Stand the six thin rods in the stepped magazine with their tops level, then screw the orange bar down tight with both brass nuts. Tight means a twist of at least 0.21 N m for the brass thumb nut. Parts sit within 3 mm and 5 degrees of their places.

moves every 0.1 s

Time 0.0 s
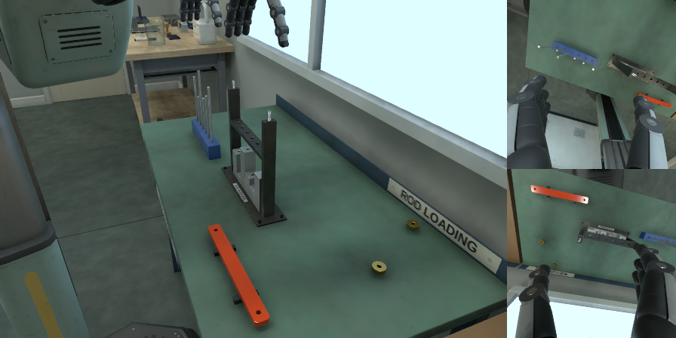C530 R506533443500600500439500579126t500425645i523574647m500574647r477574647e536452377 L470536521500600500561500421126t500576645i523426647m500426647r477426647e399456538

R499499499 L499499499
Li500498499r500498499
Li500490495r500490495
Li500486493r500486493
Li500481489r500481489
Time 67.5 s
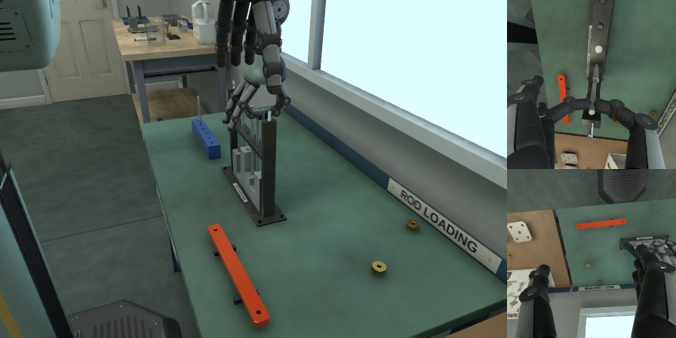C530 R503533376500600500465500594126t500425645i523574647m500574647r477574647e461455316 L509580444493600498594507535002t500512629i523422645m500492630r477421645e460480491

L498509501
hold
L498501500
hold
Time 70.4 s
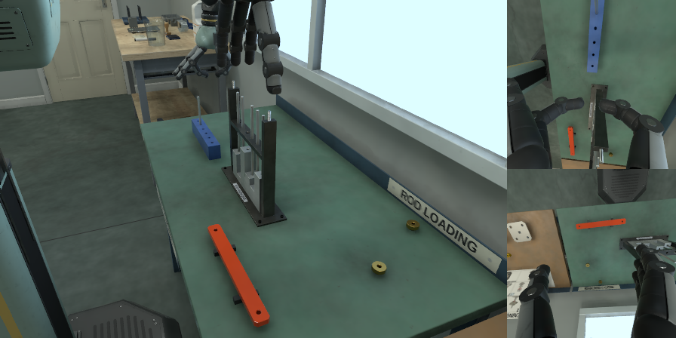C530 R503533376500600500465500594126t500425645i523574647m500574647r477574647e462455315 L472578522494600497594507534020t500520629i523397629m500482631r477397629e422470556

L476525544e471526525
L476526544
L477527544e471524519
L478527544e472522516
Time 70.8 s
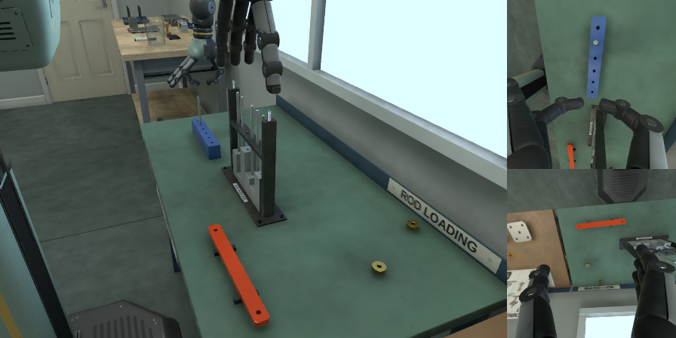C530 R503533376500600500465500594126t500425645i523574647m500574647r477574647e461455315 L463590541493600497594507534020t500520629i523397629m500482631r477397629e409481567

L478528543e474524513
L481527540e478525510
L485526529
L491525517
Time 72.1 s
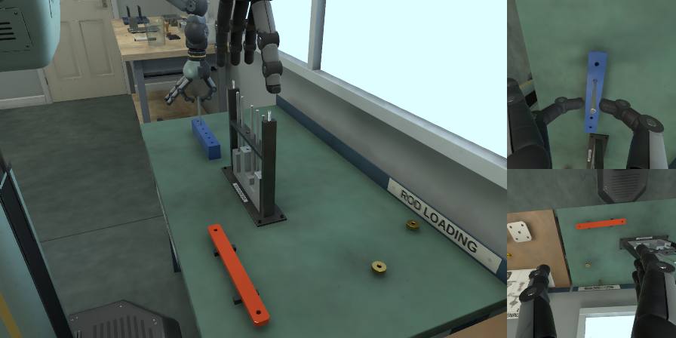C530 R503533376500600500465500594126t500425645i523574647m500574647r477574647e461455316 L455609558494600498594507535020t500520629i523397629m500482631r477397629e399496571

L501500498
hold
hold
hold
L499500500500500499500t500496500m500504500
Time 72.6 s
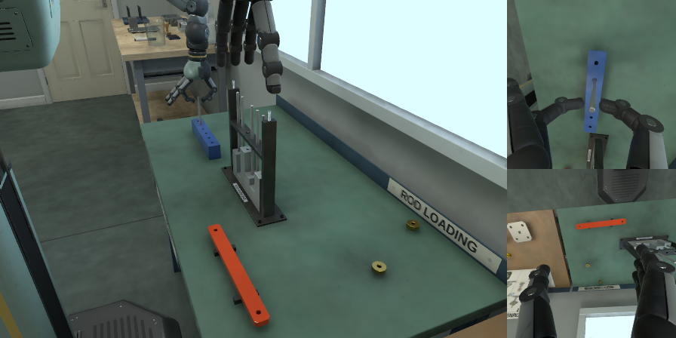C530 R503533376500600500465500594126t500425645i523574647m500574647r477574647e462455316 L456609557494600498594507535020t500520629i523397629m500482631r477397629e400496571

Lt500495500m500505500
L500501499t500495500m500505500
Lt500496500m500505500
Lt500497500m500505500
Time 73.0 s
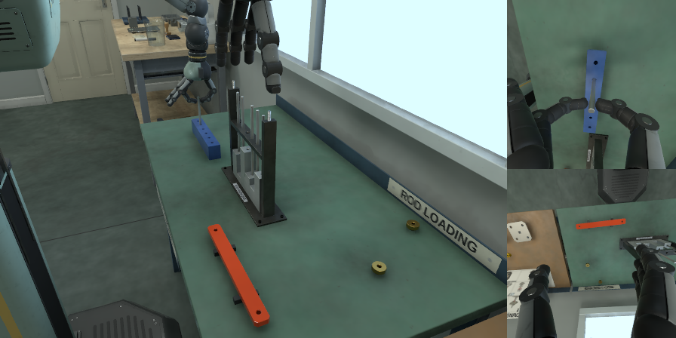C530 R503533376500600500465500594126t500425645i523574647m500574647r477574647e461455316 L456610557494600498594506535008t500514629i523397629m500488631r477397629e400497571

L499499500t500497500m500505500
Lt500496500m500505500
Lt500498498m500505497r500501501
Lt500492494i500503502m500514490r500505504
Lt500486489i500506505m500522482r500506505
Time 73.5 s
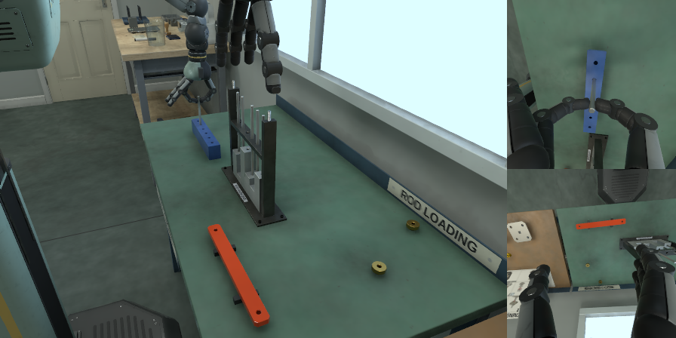C530 R503533376500600500465500594126t500425645i523574647m500574647r477574647e461455316 L456610557494600498594506535003t500512629i523398630m500492630r477399630e400497571

Lt500485489i500506505m500523481r500506505
L499497499t500484489i500506505m500525481r500506505
L499488499i500506505r500506505
L499477500i500507505r500507505
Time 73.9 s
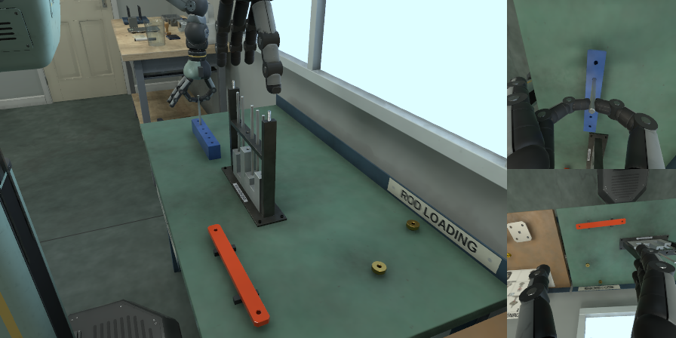C530 R503533376500600500465500594126t500425645i523574647m500574647r477574647e461455316 L456608557494600498594506535002t500512629i523406636m500492630r477406636e399496571

L499465500i500506504r500507504
L500457500
L501454497i500504502r500506503
L503457491i500504502r500507504e501480498
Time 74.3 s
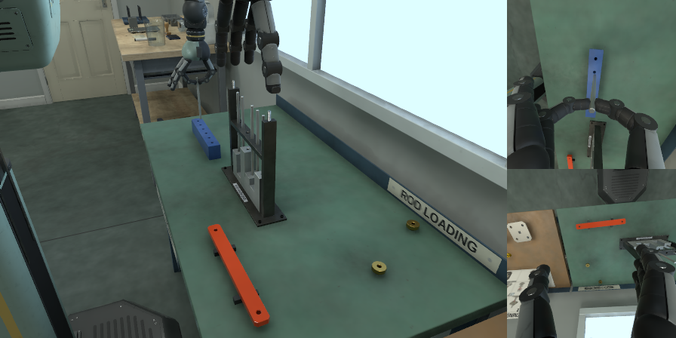C530 R503533376500600500465500594126t500425645i523574647m500574647r477574647e461455316 L456591557495600498594506535002t500512629i523412641m500492630r477414641e394490572

L509466476i500505502r500507504e513482495
L515476460i500505503r500506503e527481490
L518484451i500505503e534483487
L518488450e536488485
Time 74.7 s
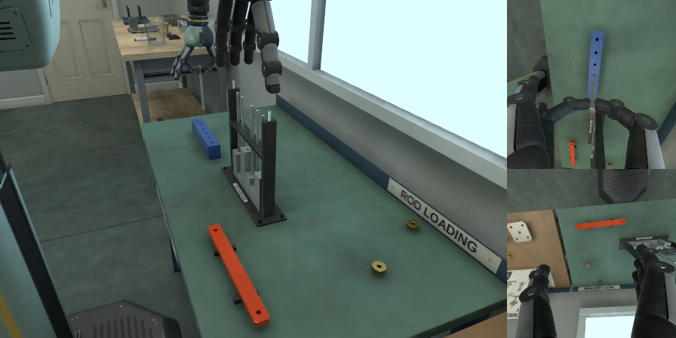C530 R503533376500600500465500594126t500425645i523574647m500574647r477574647e462455316 L461580545495600498594506535002t500512629i523417643m500492630r477421645e403481569

L517490449e536491484
L516490449e538485479
L516490449e538484476
L518489448e538489474
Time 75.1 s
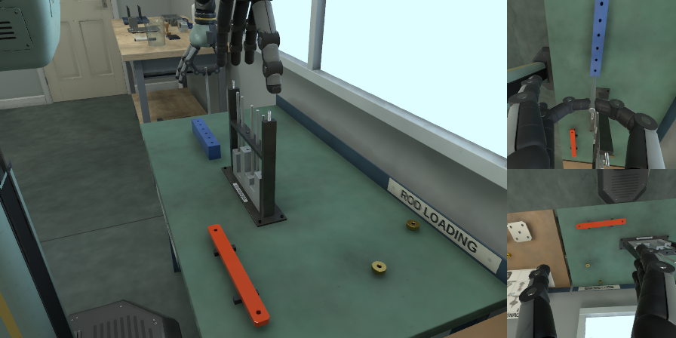C530 R503533376500600500465500594126t500425645i523574647m500574647r477574647e462455316 L470576519494600498594506535002t500512629i523420645m500492630r477422645e419475560

L518488448e537493472
L519487448e536494470
L519487447e535492466
L518487447e533485460
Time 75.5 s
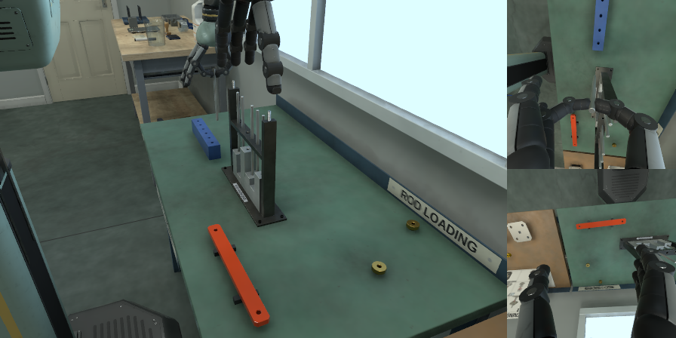C530 R503533376500600500465500594126t500425645i523574647m500574647r477574647e462455316 L478571496494600498594506535002t500512629i523420645m500492630r477422645e434472547

L517488450e529484459
L517490452
L518490455
L520491461
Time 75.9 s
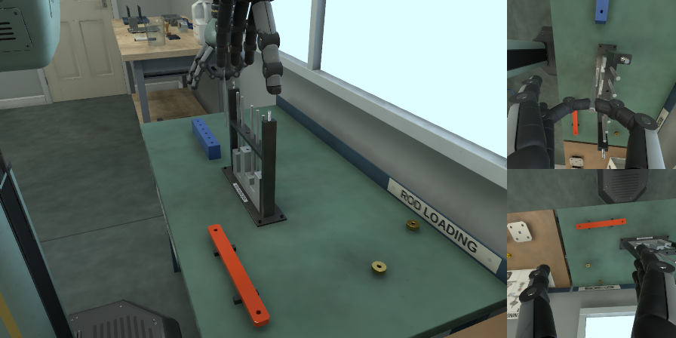C530 R503533376500600500465500594126t500425645i523574647m500574647r477574647e461455316 L485567477494600498594506535002t500512629i523420645m500492630r477422645e446467529

L523494476
L525497489
L523499500
L518500505
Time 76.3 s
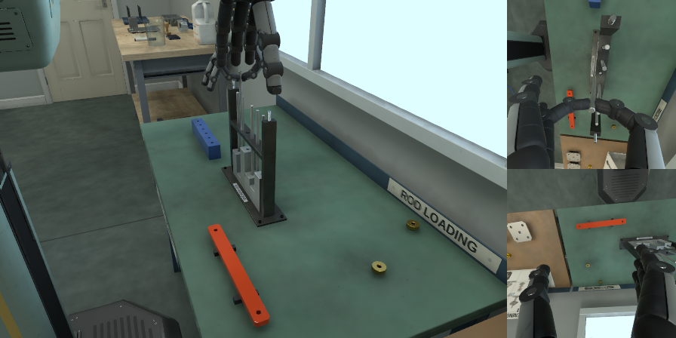C530 R503533376500600500465500594126t500425645i523574647m500574647r477574647e462455316 L497565467494600498594506535002t500512629i523420645m500492630r477422645e451468518

L509500505
hold
hold
hold
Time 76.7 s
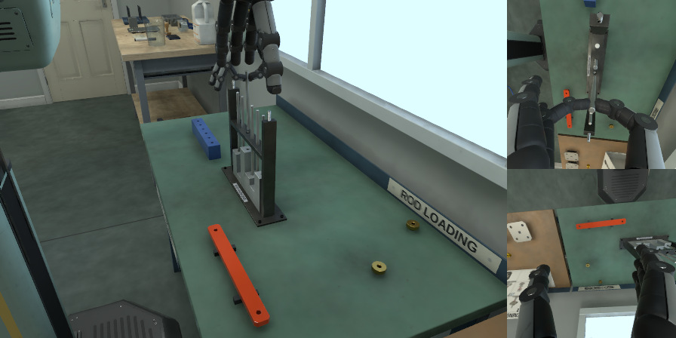C530 R503533376500600500465500594126t500425645i523574647m500574647r477574647e461455316 L500565468494600498594506535002t500512629i523420645m500492630r477422645e452468518

hold
L499499501
hold
L497500502
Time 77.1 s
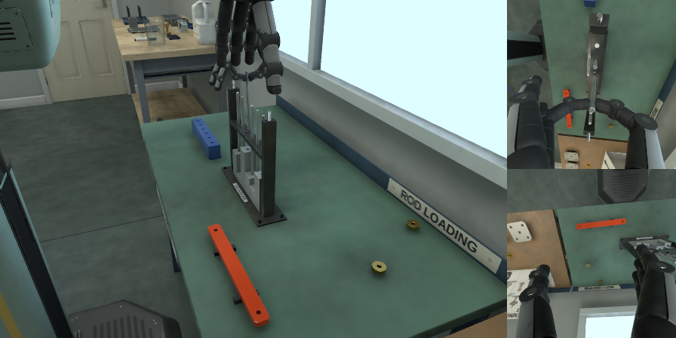C530 R503533376500600500465500594126t500425645i523574647m500574647r477574647e461455316 L500565469494600498594506535002t500512629i523420645m500492630r477422645e452468518

L496501503
L496502503
L497502503
L497502503
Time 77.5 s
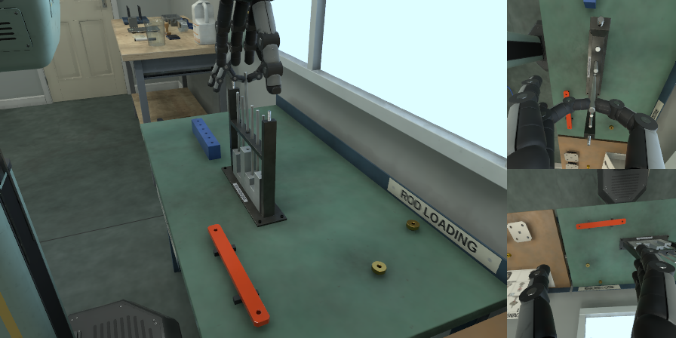C530 R503533376500600500465500594126t500425645i523574647m500574647r477574647e461455316 L499566470494600498594506535002t500512629i523420645m500492630r477422645e451469519

L498502503
L498502502
L498503501
L498503501
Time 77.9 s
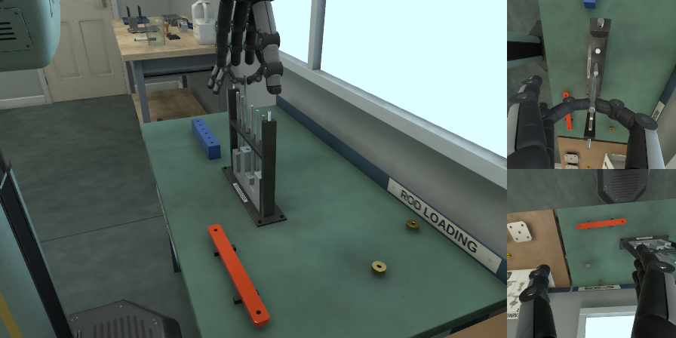C530 R503533376500600500465500594126t500425645i523574647m500574647r477574647e461455316 L499568470494600498594506535002t500512629i523420645m500492630r477422645e451470519

L498504501
L498504501
L498503501
hold
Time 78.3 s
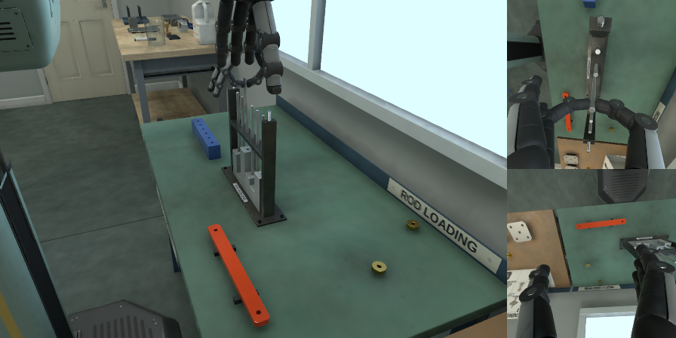C530 R503533376500600500465500594126t500425645i523574647m500574647r477574647e461455316 L499570470494600498594506535002t500512629i523420645m500492630r477422645e452471520

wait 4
L498499501
hold
L498499501
hold
hold
L498509499
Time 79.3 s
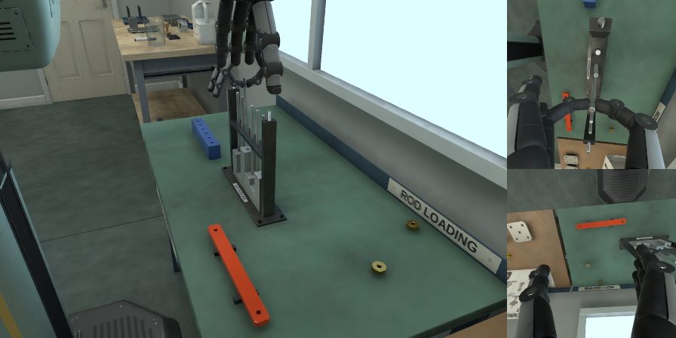C530 R503533376500600500465500594126t500425645i523574647m500574647r477574647e461455316 L499570470494600498594506535002t500512629i523420645m500492630r477422645e451471520

L499518497
L500521497
L501519497e506510492
L500516498
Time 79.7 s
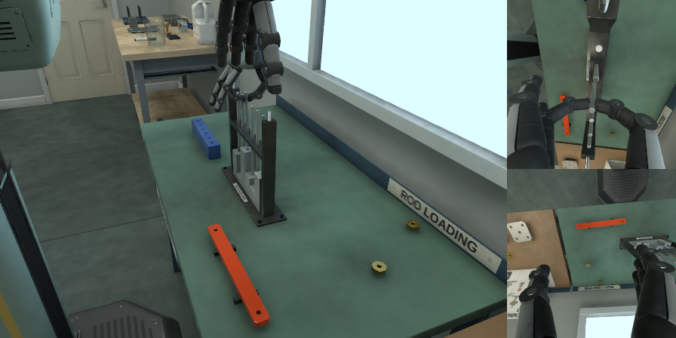C530 R503533376500600500465500594126t500425645i523574647m500574647r477574647e462455316 L499579469494600498594506535002t500512629i523420645m500492630r477422645e454476518

L499511499
L498509500
L498508501
L499505501
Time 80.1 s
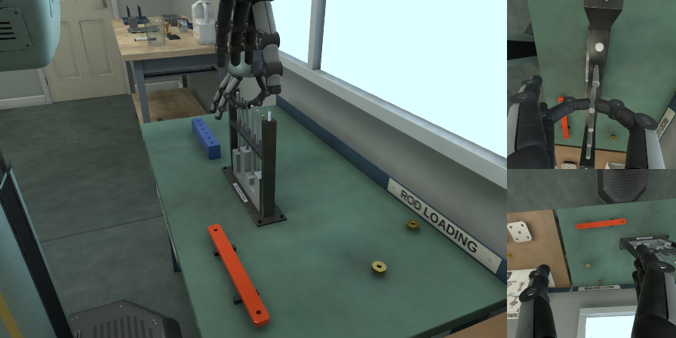C530 R503533376500600500465500594126t500425645i523574647m500574647r477574647e461455316 L499583469494600498594506535002t500512629i523420645m500492630r477422645e455478517

hold
hold
hold
Lt500491495i500498499m500518488r500499499
Lt500501508i500492495m500508503r500493496
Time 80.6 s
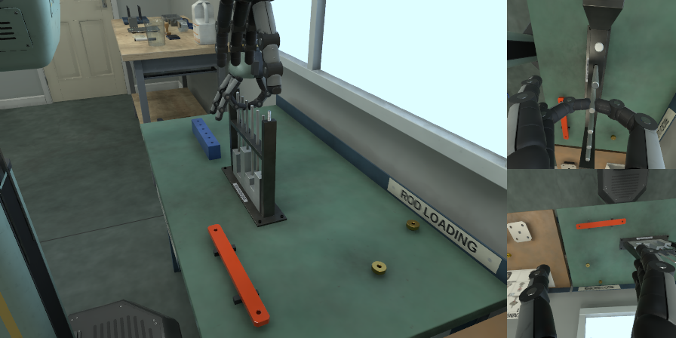C530 R503533376500600500465500594126t500425645i523574647m500574647r477574647e462455316 L499584469494600498594506535002t500512629i523420644m500493631r477421645e455479517

Lt500527520i500485490m500473520r500485491
Lt500556517i500485490m500447519r500483490
Lt500557507i500487491m500438508r500486491
Lt500538498i500491493m500458497r500490493
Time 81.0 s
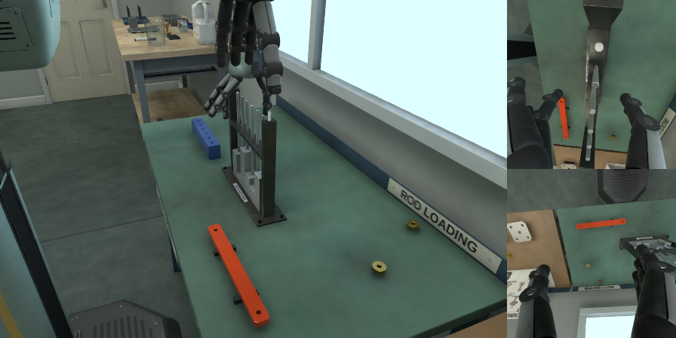C530 R503533376500600500465500594126t500425645i523574647m500574647r477574647e462455316 L499584469494600498594506535106t500563649i523403633m500439650r477403634e455479517

Li500493495m500479495r500493494
Lt500507498
Lt500505499m500497499
Lr500496496
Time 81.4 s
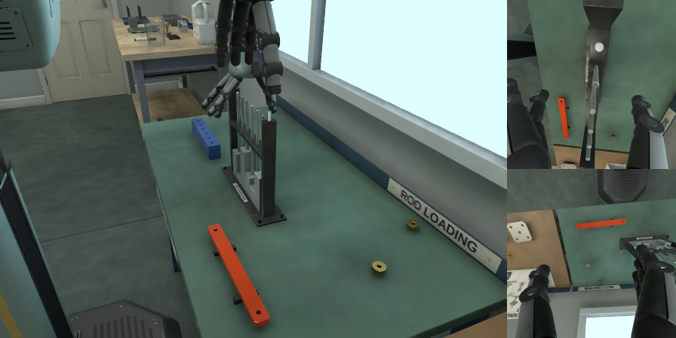C530 R503533376500600500465500594126t500425645i523574647m500574647r477574647e462455316 L499583469494600498594506535126t500574646i523397629m500426647r477401632e455479517

R498508502500497500500t500503500i500497500m500497500r500497500 L498492500t500498499m500503500r500497497
R497523503500492500500t500507500i500493500m500493500r500493500e510513500 L498478500t500493500m500507500
R495535504500487500500t500509500i500491500m500491500r500491500e513520498 L498464504t500490499m500509499r500497497
R494540505500484499500t500510500i500490500m500490500r500490500 L496455512t500490499m500510499
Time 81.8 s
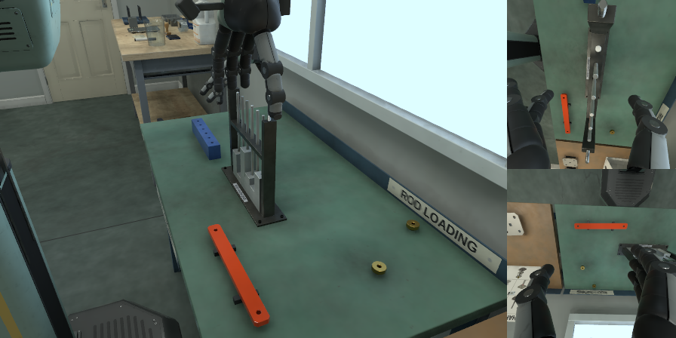C530 R502545377500600500452500588115t500433645i523565647m500565647r477565647e465460315 L499573470494600498594506535113t500566646i523397629m500435647r477402633e453474518

R493539505500483499500t500509500i500490500m500490500r500490500 L492458525t500492499m500510499
R493536505500482500500t500508500i500490500m500490500r500490500e513521500 L489470540501500499500t500493499m500510500
R494533505500482500500t500506499i500489499m500489499r500489499e512520500 L487484550501500498500t500494500m500510500
R495533504500482500500t500506499i500489499m500489499r500489499e511519501 L487492554t500494500m500511500
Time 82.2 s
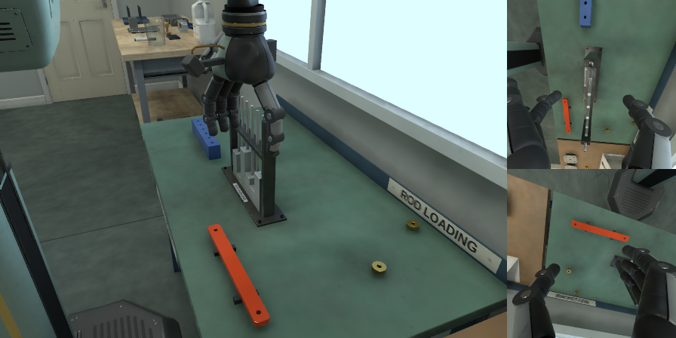C530 R500561379500600500430500571093t500442645i523552647m500552647r477552647e470468315 L495561488497600499594504534093t500558645i523397629m500448646r477402633e444465531

R495532505501482499500t500507499i500489500m500489500r500489500e510517502 L487495554500500499500t500493500m500511500
R495531505501482499500t500508499i500489500m500489500r500489500e511519504 L487497552501500499500t500492500m500511500
R494530504500482500500t500509500i500489500m500489500r500489500e512520504 L486497552501500499500t500491500m500511500
R494529504500482500500t500509500i500495500m500495500r500495500e511520504 L485496551501500499500t500491500m500505500
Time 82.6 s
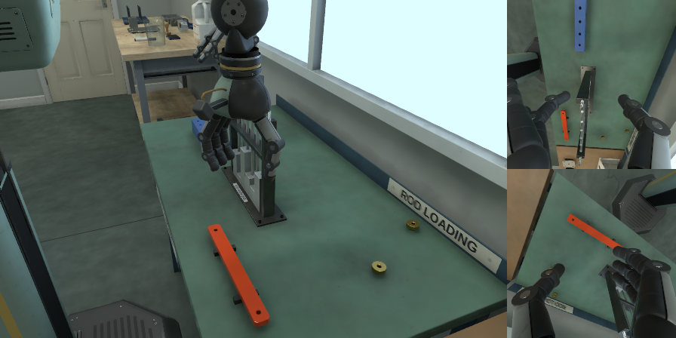C530 R498575380499600500413500549071t500450645i523539646m500539646r477539646e475476316 L490560511498600499594502534071t500550645i523397629m500461646r477402633e432463545

R495529505501482499500t500510500i500495500m500495500r500495500e510520506 L486495548501500498500t500491500m500505500
R495528504500482499500t500510500e509518504 L487496541t500491500m500504501
R495529503500482500500t500505500i500500501m500500501r500500501e509517505 L490498528t500492499m500504500
R495531503500482500500t500506500i500495500m500495500r500495500e509521506 L495499513t500500499m500501500
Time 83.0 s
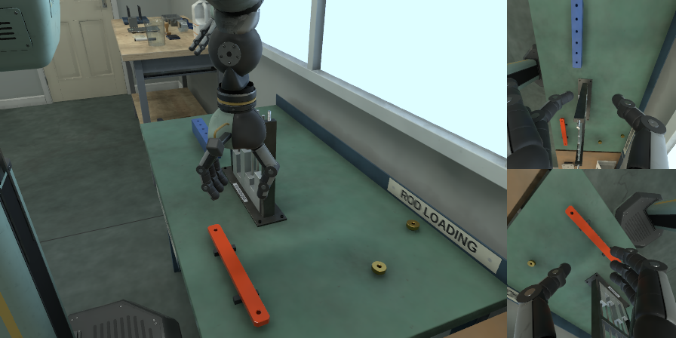C530 R496589382500600500403500523060t500459645i523537647m500537647r477537647e479484318 L486559526500600500594500534058t500541645i523397629m500465647r477402633e421463554

R496531504501482499500t500501500i500499500m500499500r500499500e508523507 Lt500493499i500502502m500513498r500497497
R495531503501482499500t500504500e507520506 Lt500499500i500501500m500501500r500496496
R494533503500482500500t500508499i500497499m500497499r500497499e508521507 Lt500495500
R494534504500482500500t500516497i500492499m500492499r500492499e508520509 Li500499499
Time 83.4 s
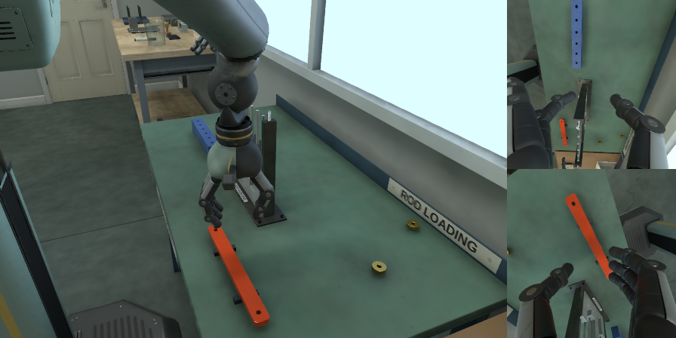C530 R495603384499600500400499496051t500465645i523533646m500533646r477533646e482494321 L486559526500600500594500534052t500538644i523401632m500468646r477402633e421463554

R494536505500482500500t500501500i500501500m500501500r500501500 Li500498498
R494537506501482499500t500496501
R494540505501483499500e507523512 Li500496496
R495544503500483500500e507527514 L499499500i500496496
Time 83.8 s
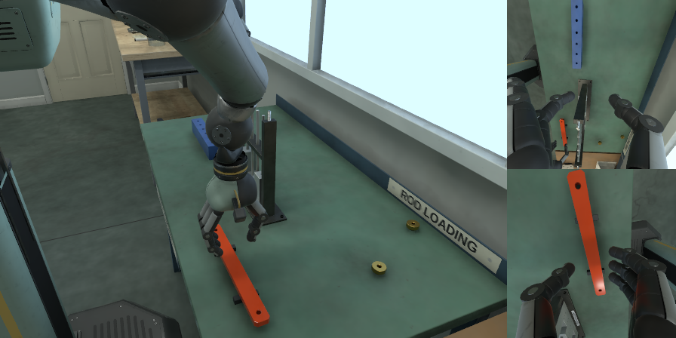C530 R493621386500600500405500470053t500464645i523535646m500535646r477535646e486503326 L486559526500600500594500534052t500536644i523401632m500467647r477402633e421463554

R496541502500487500500
R498531501
R499517499501499499500
R499506499
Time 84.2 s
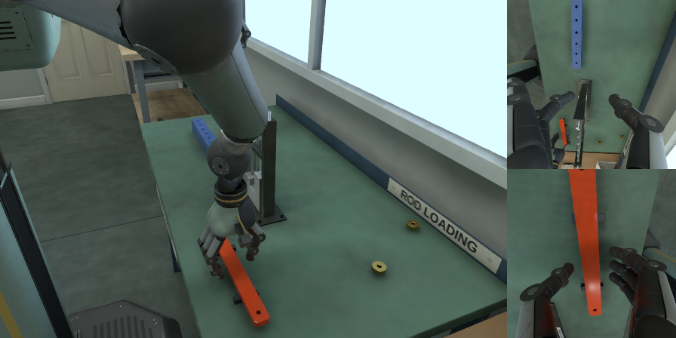C530 R493633386500600500408500461054t500464645i523535646m500535646r477535646e487510330 L486559526500600500594500534052t500536644i523401632m500467647r477402633e421463554

hold
R499499500
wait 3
L499500500
hold
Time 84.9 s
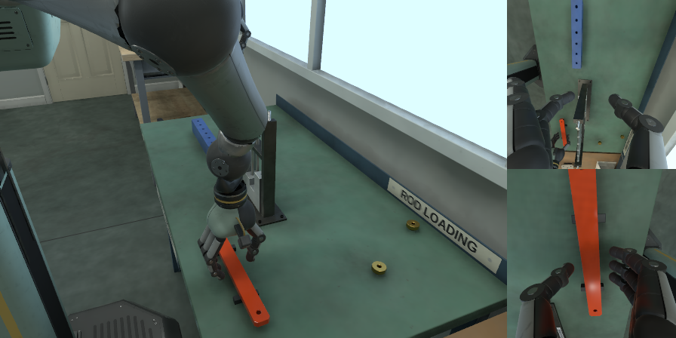C530 R493633386500600501408500462054t500464645i523535646m500535646r477535646e487511330 L486559526500600500594500534052t500536644i523401632m500467647r477402633e421463554

hold
L499499500
hold
R499500500t500502500i500498500m500498500r500498500
R499504500t500505500i500495500m500495500r500495500
R499508501
R499508501t500505500i500495500m500495500r500495500
